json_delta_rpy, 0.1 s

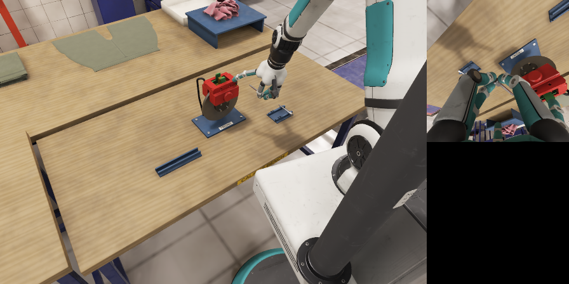R 574 -17 237, 26 7 -96, 93 26 27, 150, tips 0 -18 147, 12 -3 149, 67 92 131, -69 95 130, -13 -3 150. Base. Camera -167 412 892, 64 -20 -74, -32 -95 -2

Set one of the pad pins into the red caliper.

{"arm": {"position": {"x": -2.3, "y": 15.1, "z": 0.0}}}
